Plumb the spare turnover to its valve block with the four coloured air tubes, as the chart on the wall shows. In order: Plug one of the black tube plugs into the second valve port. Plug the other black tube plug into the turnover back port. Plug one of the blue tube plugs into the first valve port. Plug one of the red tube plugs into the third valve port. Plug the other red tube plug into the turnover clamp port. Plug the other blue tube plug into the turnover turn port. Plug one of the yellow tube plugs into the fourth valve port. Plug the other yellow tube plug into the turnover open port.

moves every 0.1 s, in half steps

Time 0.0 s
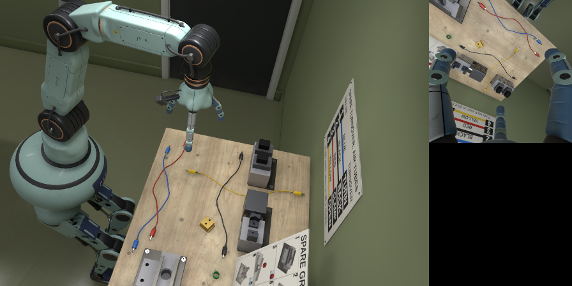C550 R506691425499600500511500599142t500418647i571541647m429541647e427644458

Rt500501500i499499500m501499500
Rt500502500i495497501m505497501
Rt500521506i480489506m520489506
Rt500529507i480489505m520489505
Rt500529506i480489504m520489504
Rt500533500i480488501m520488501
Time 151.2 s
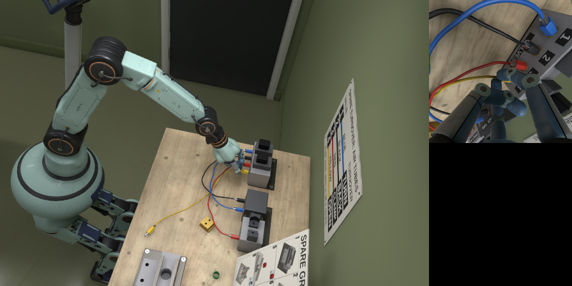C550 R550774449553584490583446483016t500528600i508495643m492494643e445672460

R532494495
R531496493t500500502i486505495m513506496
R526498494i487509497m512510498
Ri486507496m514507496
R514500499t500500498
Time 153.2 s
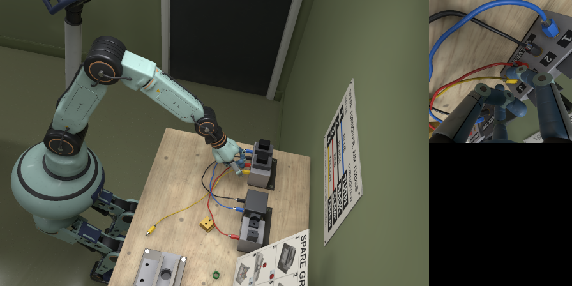C550 R549774449553584490582446483029t500528600i518508645m482509646e444671460

Rt500500502i498502502
Rm501500501
Ri499500501
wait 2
R490476500500504500500
R476454502500512500500
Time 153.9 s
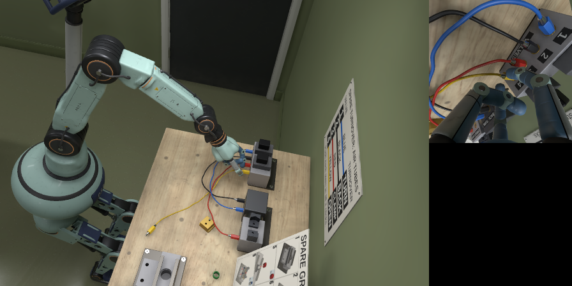C550 R548771449553584488582446482028t500528602i516509647m483509647e443671460

R453444489501532502500
R436450472501550502500
R428466455501560502500
R428482445500566503500
R428492440500570503500
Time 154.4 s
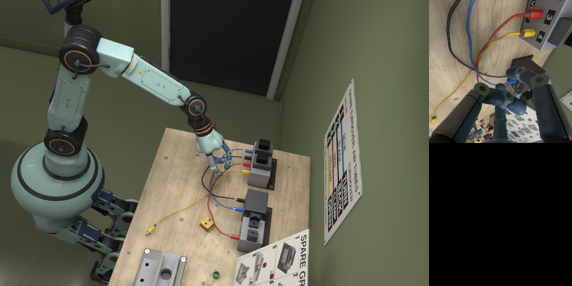C550 R530761439541585465563447444028t500528602i516509647m483509647e429665462

R428496440501570502500
R427498438501570502500
R428500437501570504500
R430504436501572504500
R430504436501572502500
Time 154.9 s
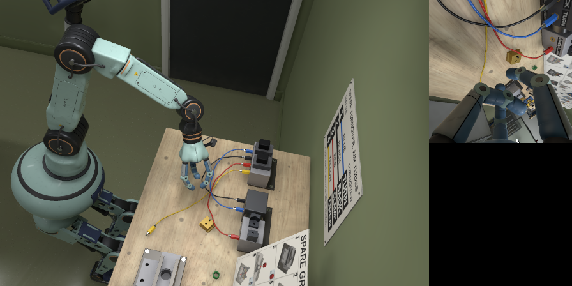C550 R510761421511586449517448416028t500528602i516509647m483509647e427664461

R430504436501570502500
R429506434501570502500
R432508434501570502500
R430510436501570502500
R429516434501570502500
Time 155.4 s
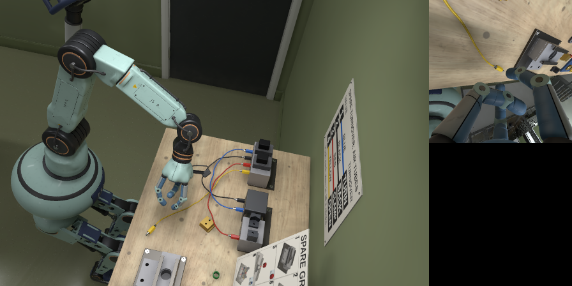C550 R490762404479586454463450422028t500528602i516509647m483509647e430666458

R434524438501566502500
R458534457501544502500
R481534479500522500500
R492522493
hold
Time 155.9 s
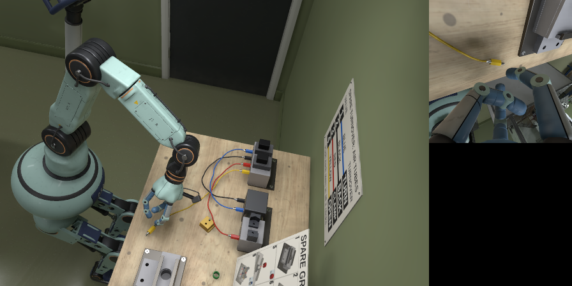C550 R482769396467587463443450435028t500528602i516509647m483509647e436668453

R500500500500500500500
hold
R501502502
R500512503500496500500
R497524505500490500500
R494536505500488500500
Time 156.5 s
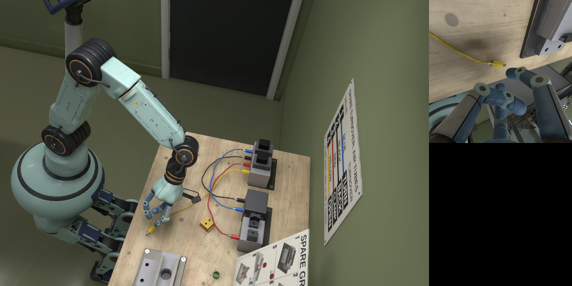C550 R482771397468587462445450433028t500528602i516509647m483509647e437668453

R495544504500490500500
R496546501500494500500
R496544498
R497534497500498500500
R499518498
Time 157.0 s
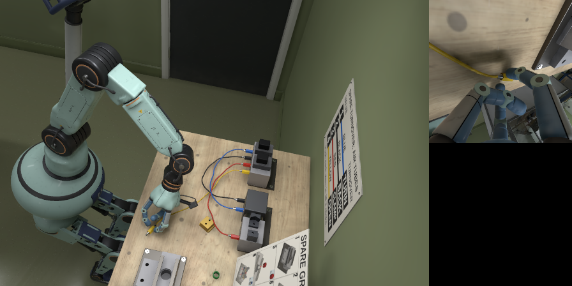C550 R481783397470587460448450431028t500528602i516509647m483509647e441671451

hold
hold
R499502498i500500499
hold
Ri500500499m500501500
R499500498
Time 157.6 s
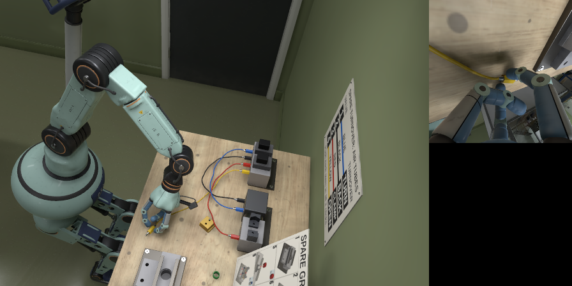C550 R480783397470587460449450430028t500528602i516510646m484510646e441671451

R499498498
R499496498i500500501
hold
Rm500499500
Ri497498500m503498500
Ri484490491m516490492
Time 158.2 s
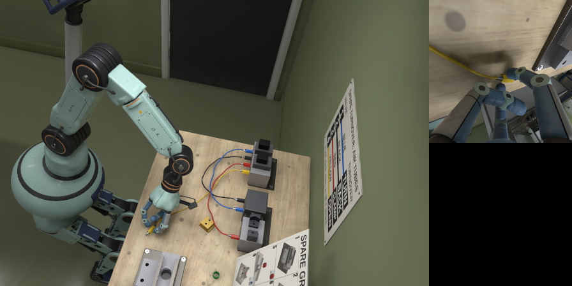C550 R480783397470587460448450430027t500528602i516509647m484509647e441670451

Ri483490490m517490490
Ri484491489m516491489
Ri482494489m518494489
Ri482497490
Rt500500498m517497490
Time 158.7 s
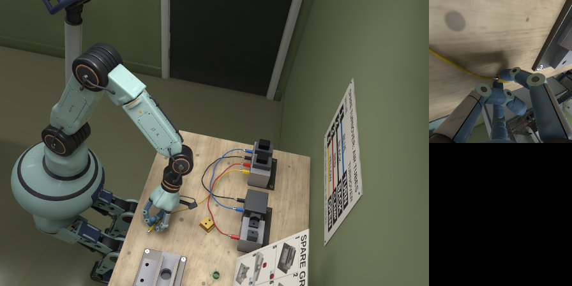C550 R480783397470587460448450430018t500528602i511501643m489501643e441670451

hold
hold
hold
R501476502500494500500
R504450505500484500500
R511430507502472499500
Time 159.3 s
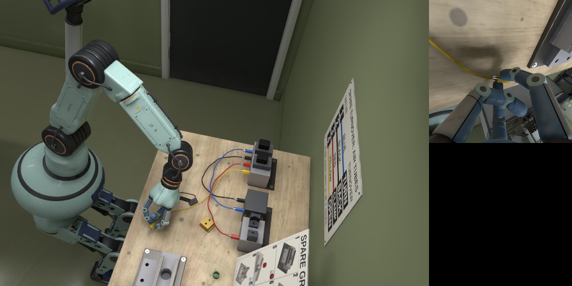C550 R481777397472587458452450428018t500528600i511501643m489501643e437668453

R519422505502460499500
R532434502502446499500
R541456500500438500500
R550474498501436502500
R553484496503436500500
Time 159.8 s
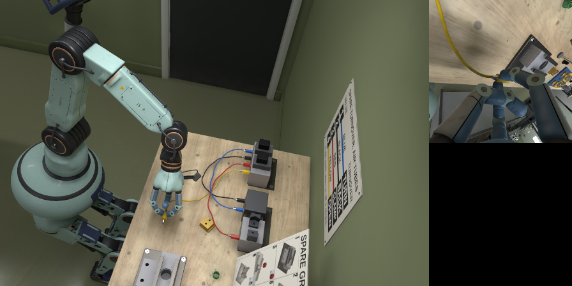C550 R491763398495588452493452413017t500528600i511501643m489501643e425664459

R555490494503434500500
R555492494502432499500
R555496494502434499500
R553498493503436500500
R555500492503434500500
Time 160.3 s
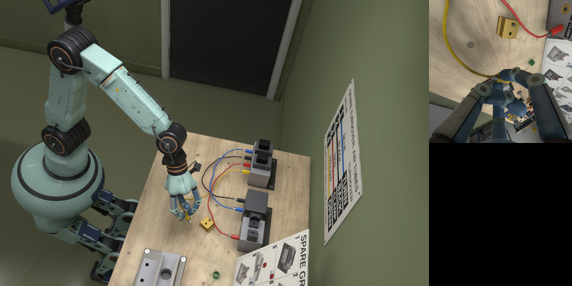C550 R506761396523589460545454423017t500528600i511501643m489501643e425664458

R558500492501434502500
R558502492501434502500
R561502492501432502500
R564504490500434500500
R566508490500438500500
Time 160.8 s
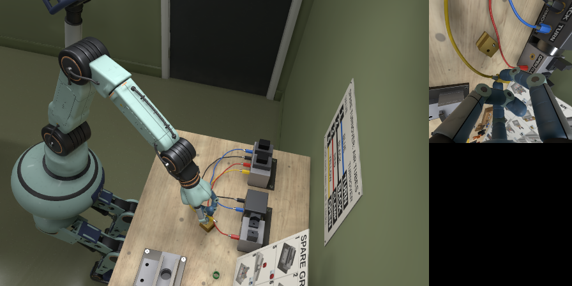C550 R523762395540590482582456462017t500528600i511501643m489501643e434668451

R556512490501454502500
R541512493500474500500
R520508496500490500500
R504504499500496500500
R500500500
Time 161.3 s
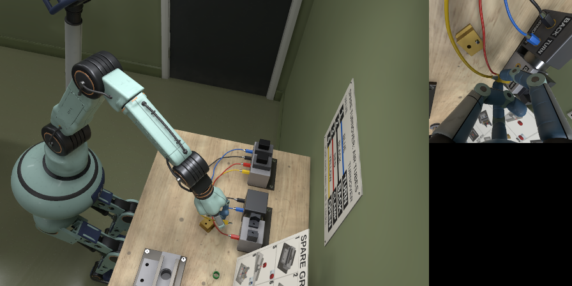C550 R532764393542590492589457482017t500528600i511501643m489501643e441672445

hold
hold
hold
R503510503
R508518507
R513526507
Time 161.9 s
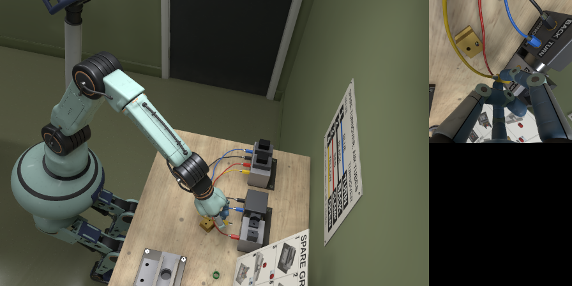C550 R533766394542590492589457482017t500528600i511501643m489501643e442672445

R516528507500502500500
R519528508
R519524505
R515518503
R511510501
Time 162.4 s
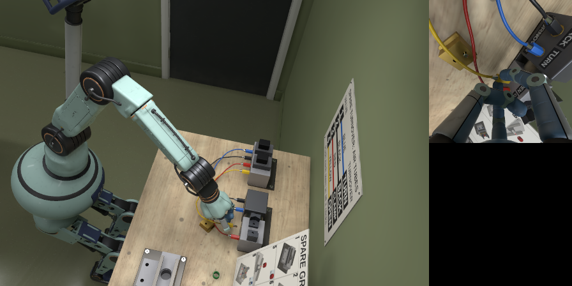C550 R538773395542590491588457481017t500528600i511501643m489501643e447675444

R510504500
R512502498
R513500497
R513500497
R512500498
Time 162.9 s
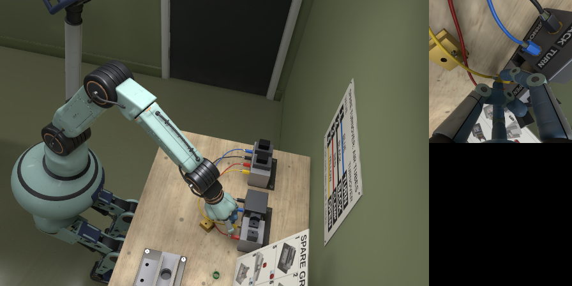C550 R541773395542590491589457481017t500528600i511501643m489501643e449677443

R512498498
hold
hold
hold
R512502496
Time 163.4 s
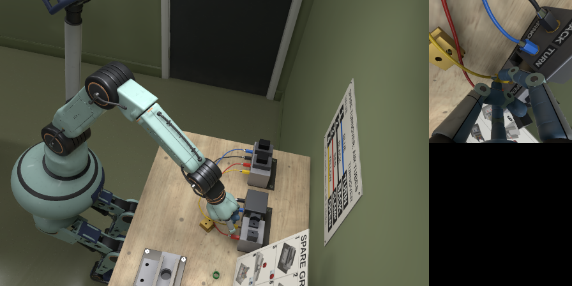C550 R542773395542590491589457481018t500528600i511499642m489499642e450677442

R519502495500502500500
R522500495
R517498496
R512500498
R507500499
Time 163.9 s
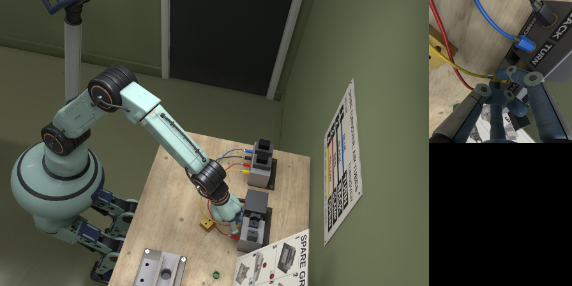C550 R544773394541591491589458480019t500528600i510494641m489495641e452679441

R500500500
R496500501
hold
hold
hold
hold
